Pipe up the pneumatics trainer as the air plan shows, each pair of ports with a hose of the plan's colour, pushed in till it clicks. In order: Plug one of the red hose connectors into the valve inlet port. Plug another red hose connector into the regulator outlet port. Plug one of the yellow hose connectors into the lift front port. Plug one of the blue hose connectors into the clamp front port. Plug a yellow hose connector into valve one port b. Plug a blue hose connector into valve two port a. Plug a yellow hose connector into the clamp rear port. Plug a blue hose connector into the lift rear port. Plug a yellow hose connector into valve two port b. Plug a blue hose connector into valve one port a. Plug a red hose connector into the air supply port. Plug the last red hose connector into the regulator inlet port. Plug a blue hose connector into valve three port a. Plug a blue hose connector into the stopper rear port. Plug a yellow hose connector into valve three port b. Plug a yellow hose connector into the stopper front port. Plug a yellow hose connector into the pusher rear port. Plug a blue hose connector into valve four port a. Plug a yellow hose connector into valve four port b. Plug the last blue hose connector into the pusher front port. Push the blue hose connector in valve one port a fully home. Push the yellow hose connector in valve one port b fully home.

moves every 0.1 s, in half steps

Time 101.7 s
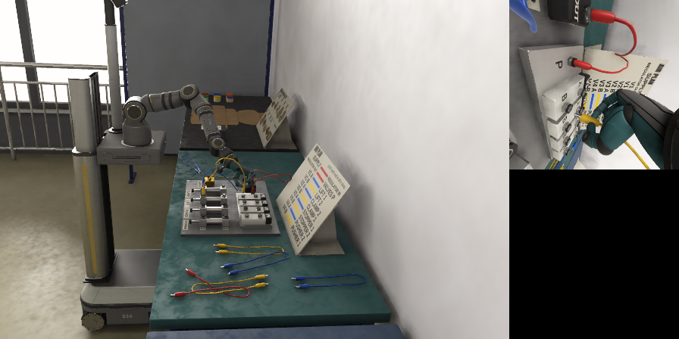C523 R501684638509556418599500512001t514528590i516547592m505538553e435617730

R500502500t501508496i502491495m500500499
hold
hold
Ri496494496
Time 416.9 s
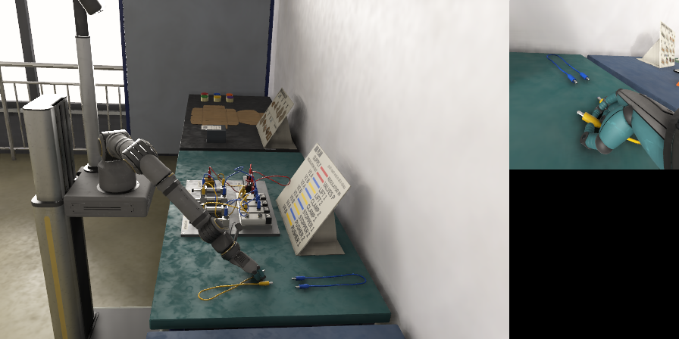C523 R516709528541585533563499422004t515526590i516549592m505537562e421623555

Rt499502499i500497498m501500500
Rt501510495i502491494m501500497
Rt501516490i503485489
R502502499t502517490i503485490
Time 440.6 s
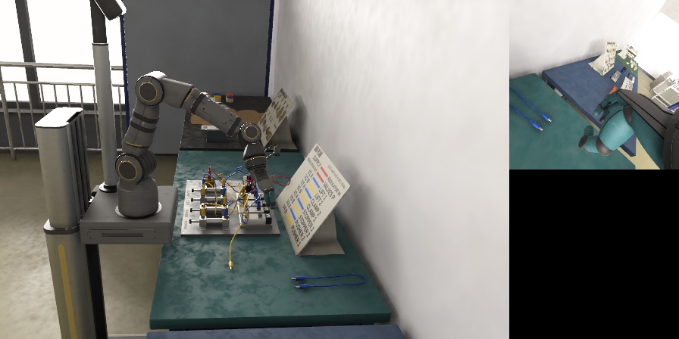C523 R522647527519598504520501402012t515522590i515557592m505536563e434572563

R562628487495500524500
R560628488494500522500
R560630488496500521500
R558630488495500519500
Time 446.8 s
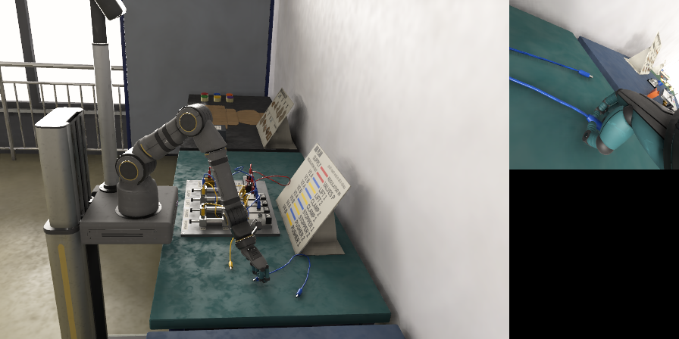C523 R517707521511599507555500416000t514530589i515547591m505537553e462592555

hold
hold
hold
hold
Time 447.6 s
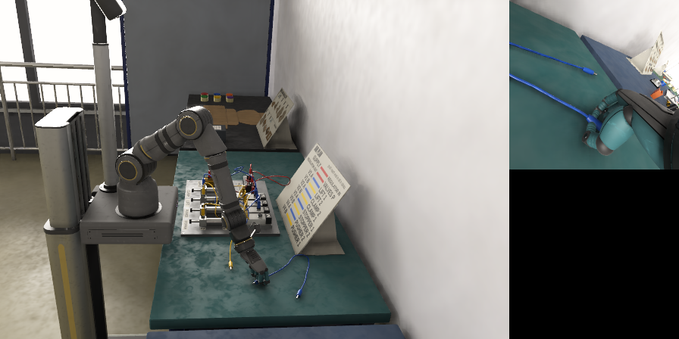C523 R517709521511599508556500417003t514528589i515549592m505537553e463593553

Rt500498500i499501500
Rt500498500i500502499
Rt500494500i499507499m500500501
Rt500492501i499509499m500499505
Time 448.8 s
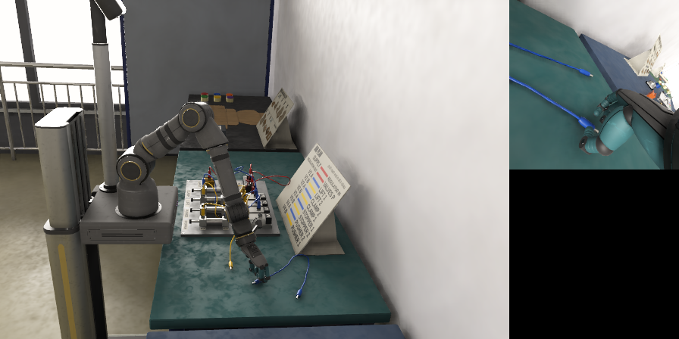C523 R516704520503600503555501417013t514521591i514558591m505537562e463591562

R517480504477500527500e505504528
R512482503477500532500
R504486505477500538500
R501488508477500542500
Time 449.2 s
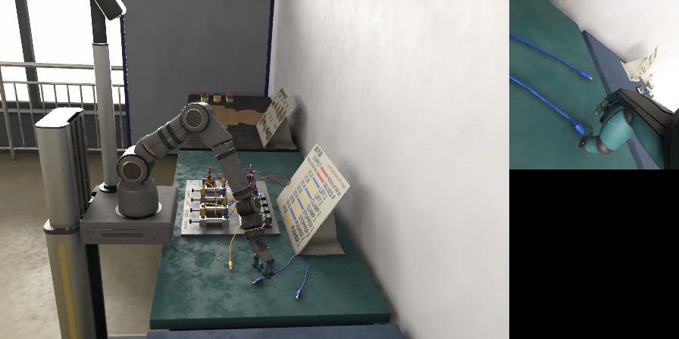C523 R518701520488599490556499417013t514522591i514558591m505537562e464592565

R503488507475500543500
R505490507474500541500
R506488504474500541500
R504490505475500539500
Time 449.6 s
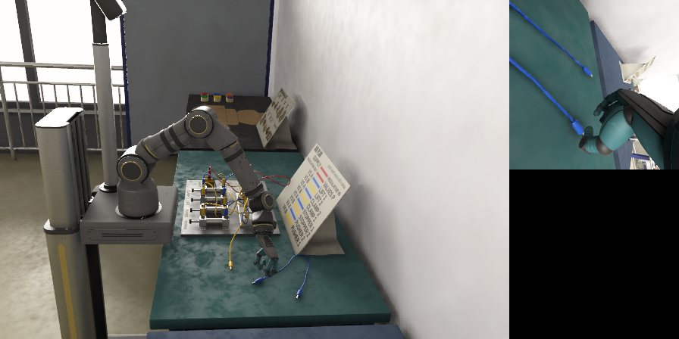C523 R518699521467591477556500417013t514522591i514558591m505537562e467596564

R504490505476500536500
R504492505478500531500
R504494505483500527500
R503496503487500521500
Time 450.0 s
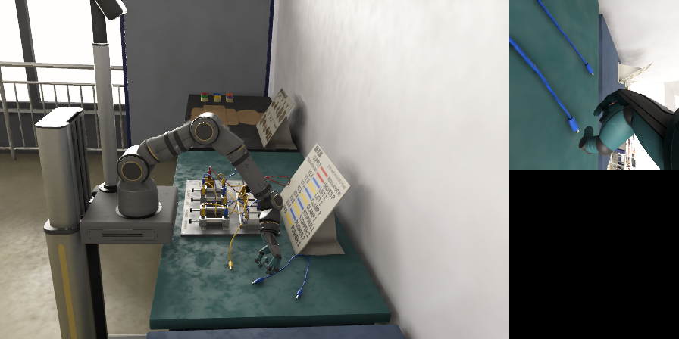C523 R518698521452582468556500417013t514522591i514558591m505537562e470601566

hold
hold
hold
hold
R496514495502492495500
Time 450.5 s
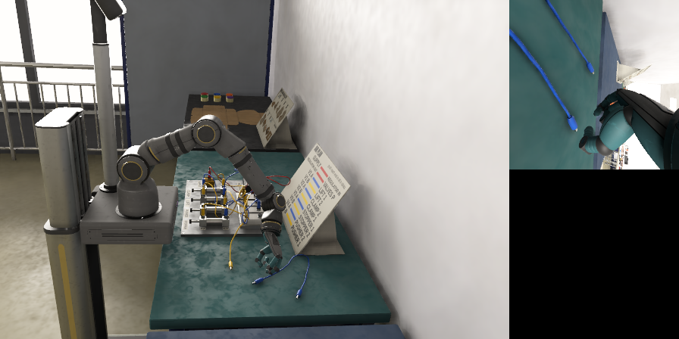C523 R518698521449579466556500417013t514522591i514558591m505537562e471603566

R491528495505486491500
R489540494508482488500
R487544495507484491500
R490544496506488493500
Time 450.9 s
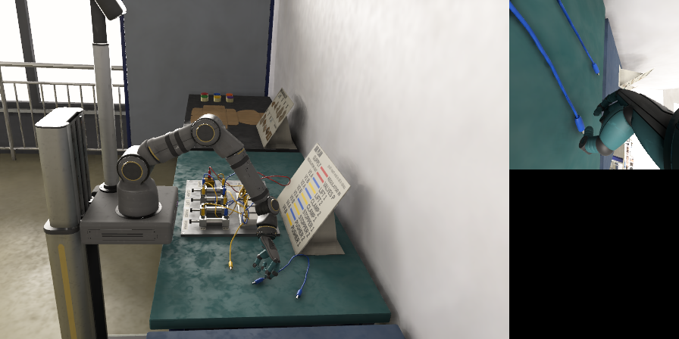C523 R517703521455582464562500422013t514522591i514558591m505537562e471602566

R491542495
R496530495
hold
R499506498
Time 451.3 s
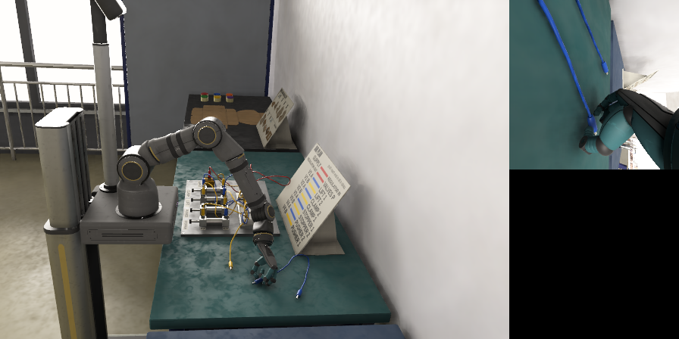C523 R516708520457583464564500423013t514522591i514558591m505537562e472605566

hold
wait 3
Rt501502500i500498500
Rt501505500i501496500
hold
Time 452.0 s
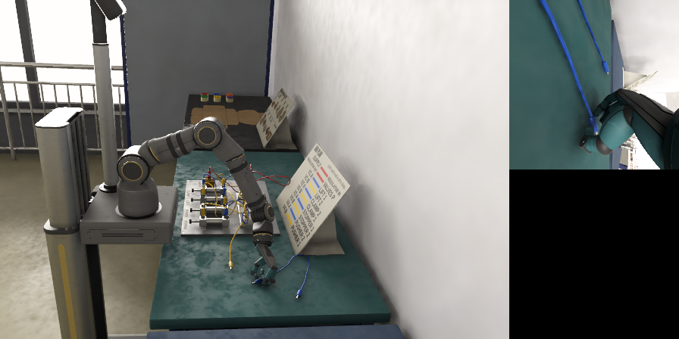C523 R516708520458583464564500423009t514524590i515555591m505537562e472605566

Ri500496500
Ri500496500
Ri500496500
Rt500501500i500496500
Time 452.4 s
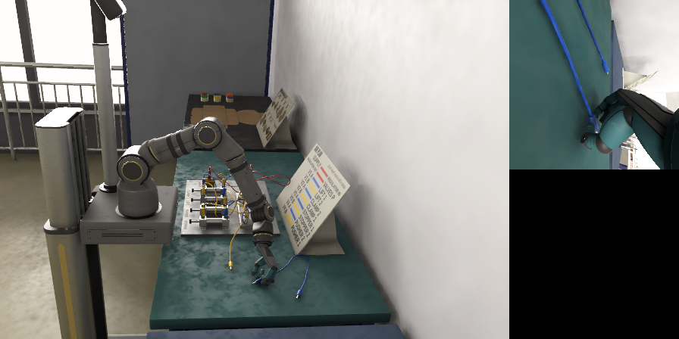C523 R516708520458583464564500423004t514527590i515551591m505537562e472605566

Rt500502500i500496500
Rt500503500i500496500
Rt500501499i500498499
Rt501509495i502491495m500500498
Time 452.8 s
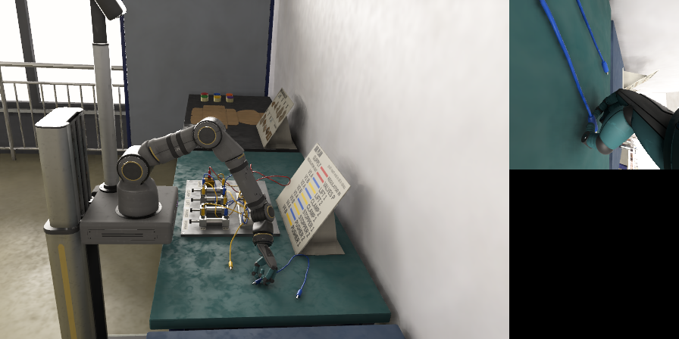C523 R516708520458583464564500423003t514528590i515549591m505537562e472605566

Rt502515491i503485490m500500497
Rt502513493i503488492
R501498502502500499500t502514492i502486491m500500497
R501480506504498494500t502513493i503487492m500500497
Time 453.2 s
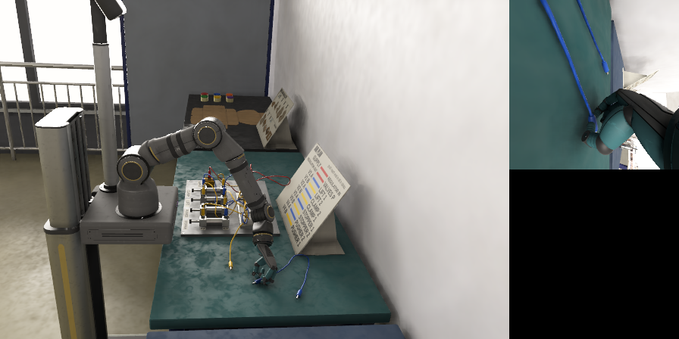C523 R516708520458583464564500423002t515529590i516549591m505537558e472605566

R498462516510494487500t501510495i502489494
R498448527519488479500t501506497i501493496m500500497
R497446538526484474500e446422510
R497448549531480470500t501508496i500491495m500500498
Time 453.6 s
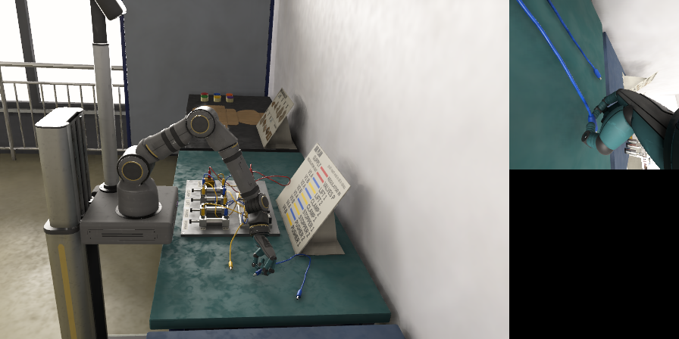C523 R517701524469590470569500428002t515528590i516548591m505537555e467596567

R496450558534478468500t501511495i501490494m500500498
R497454569536478467500t502513493i502488492
R497454575539480468500t502514492i502487491m500501498
R497458584539480468500t502516491i503485490
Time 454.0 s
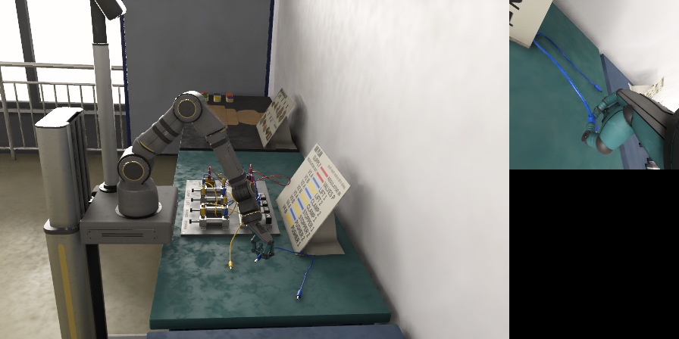C523 R517694535489598485577499436002t515528590i516548591m505537553e457585569

R497460590539480470500t502517490i503484489
R495464596540478472500t503519489i503482488
R497466599541478474500t503517491i503484490
R497468601542478476500t503519489i504482488
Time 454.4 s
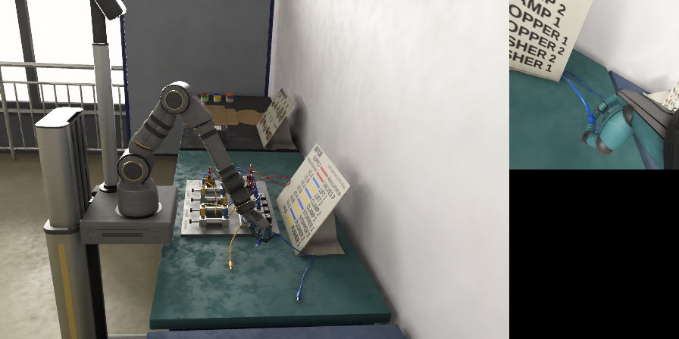C523 R517689551504600505584499445002t515528590i515548592m505538553e448579568

R500470602544478475500i504482487
R501472604544478477500
R503472605544478477500
R505474604544478477500
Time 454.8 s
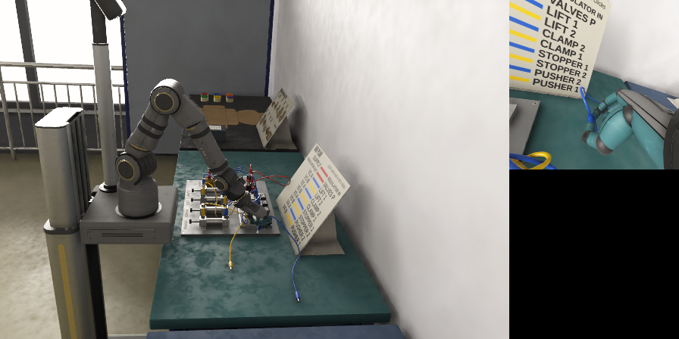C523 R517685567514595528589500455002t515529590i516548592m505538553e442576559

R505478604547478478500
R506484600548478480500
R507486597550478481500
R508490590550478481500
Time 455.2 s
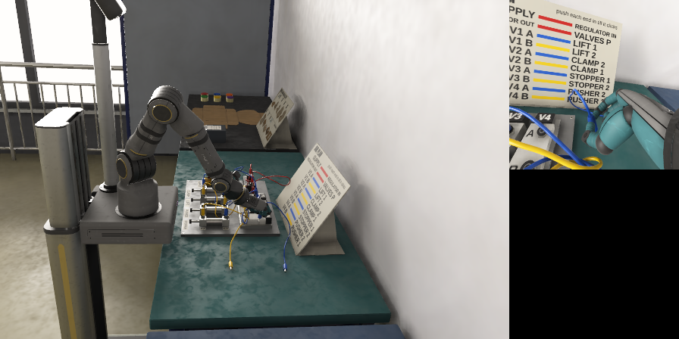C523 R517683583518584551594501466002t515529590i516547592m505538553e443579547

R507494584551478483500
R508498575549480483500
R509502566550480485500e526620376
R507506553547480487500t503520488i504481487
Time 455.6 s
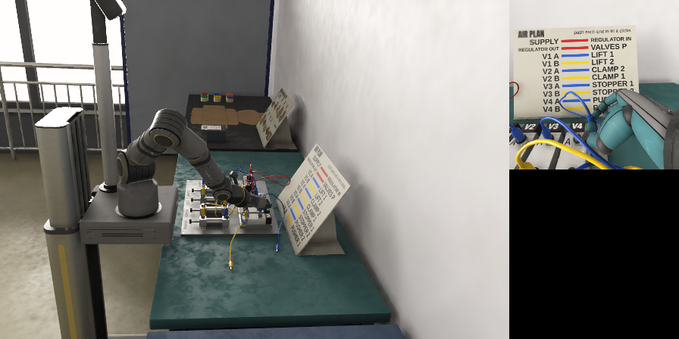C523 R518682596517567573597501477001t515529590i516547592m505538553e448592531

R506512541545482489500
R506518530537486491500
R506524524527490493500
R504520516517494495500t503519489i504483488
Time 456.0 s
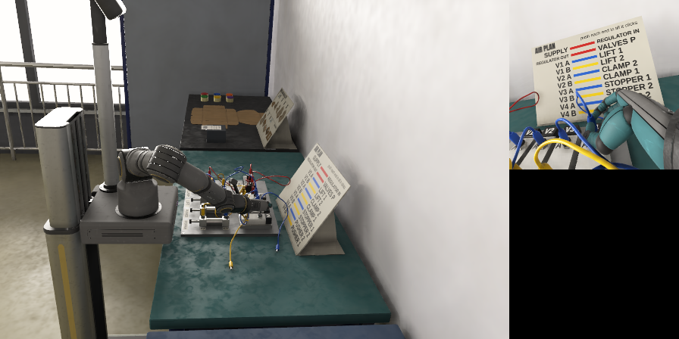C523 R518684601513551585599500485001t515528591i516547592m505538553e449612517

Rt502515492i503486491m500500499
Rt501511495i502490495
hold
R500500500
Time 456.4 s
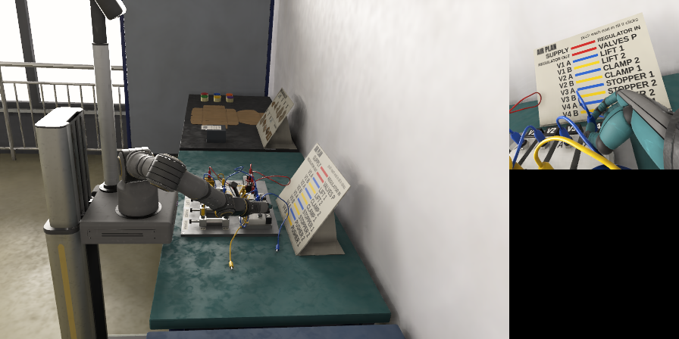C523 R518685602513549586599499486002t514528591i516547592m505538552e449617515

Ri502490494m500500501
hold
hold
R501502502495494504500
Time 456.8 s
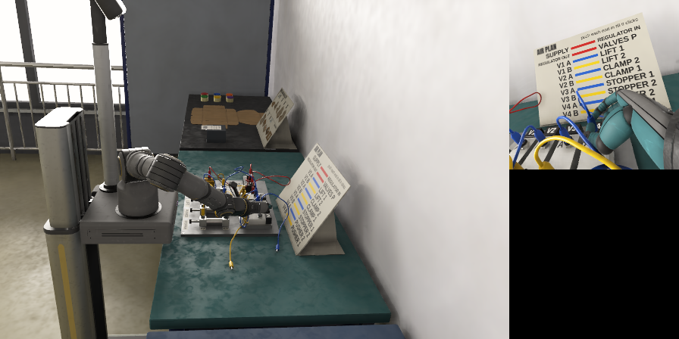C523 R518685602513549586599499486002t514528591i515547593m505538553e449617514

R501504502492486508500
R502506504491482510500
R501506502491482510500
hold
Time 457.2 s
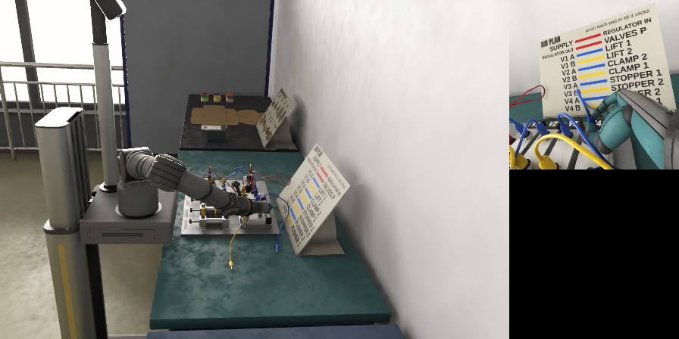C523 R518686602503553585600504494002t514528591i515547593m505538553e449618514

hold
hold
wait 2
R503502501
R503504501
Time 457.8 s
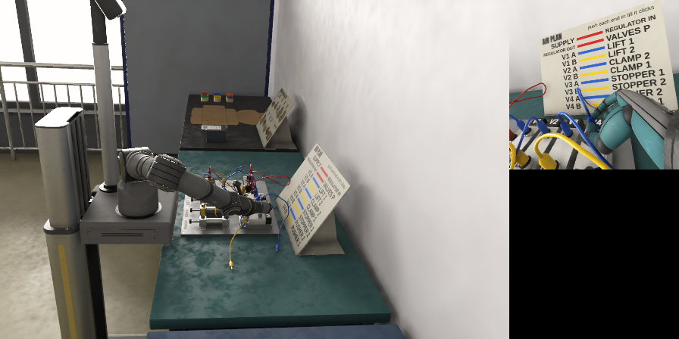C523 R518687602501554584600505496002t514528591i515547593m505538553e449618514

R503506501
hold
R500506500
R500506500
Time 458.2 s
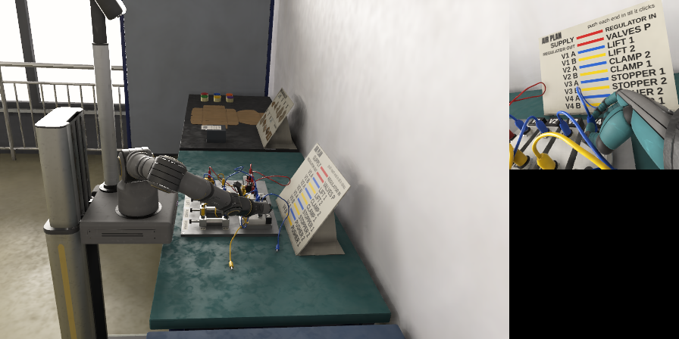C523 R518688603501554584600505496002t514528591i515547593m505538553e449619514

R500506500
R502508499
Rt502512494i503489493
Rt502514492i503487491
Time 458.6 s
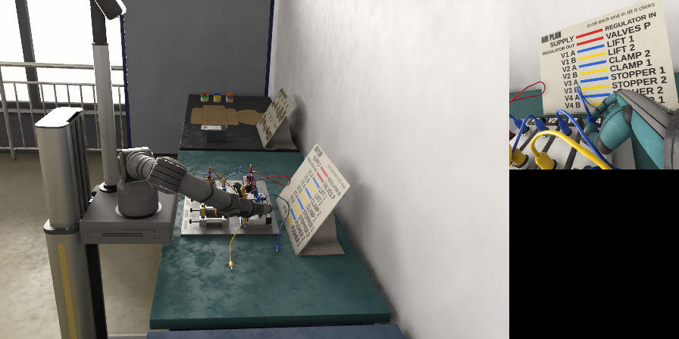C523 R518688602501554584600505496002t515528591i515547593m505538553e450619514

R500500500t502516491i503485490
R500498500t502517490i504484489
hold
hold
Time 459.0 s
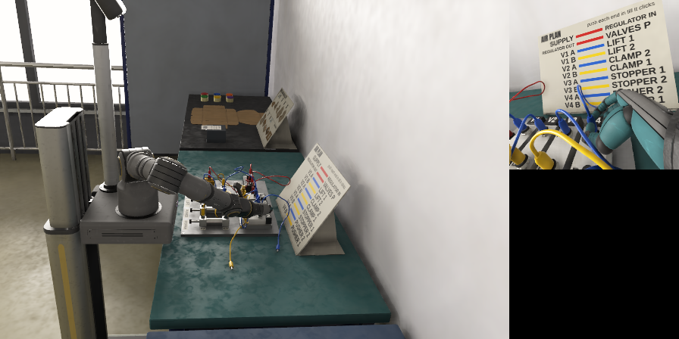C523 R518689602501554584600505496002t514528591i515547593m505538553e450619514

hold
hold
R500502500t503520489i504482487
R500508500t503522487i505480485
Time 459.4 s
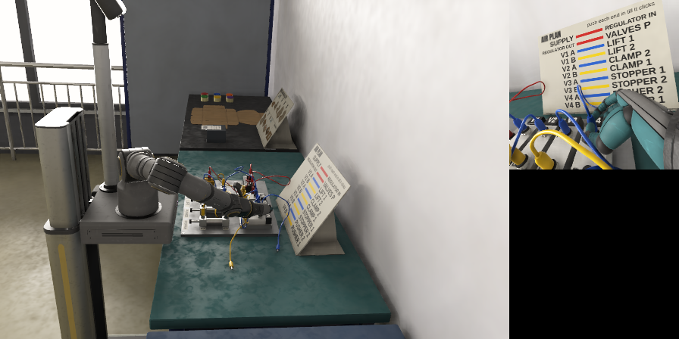C523 R518689603501554584600505496002t514528591i515547593m505538553e450619514

R500512500t503523485i505479483
R500516500t503521487i504481485
R500518500t503523485i505479483
R500520500
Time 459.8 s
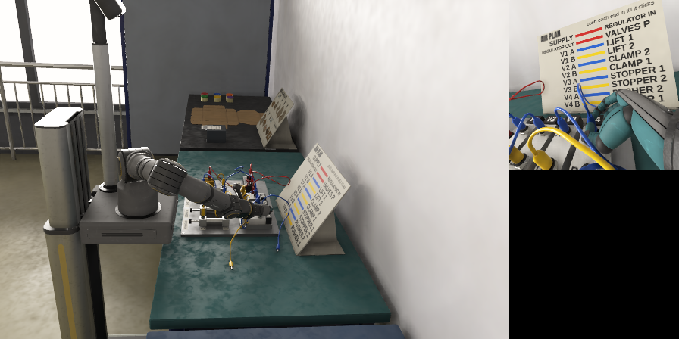C523 R518690602501553585600504496002t515528591i516547593m505538553e450620514

R501520502
R501516502
hold
hold
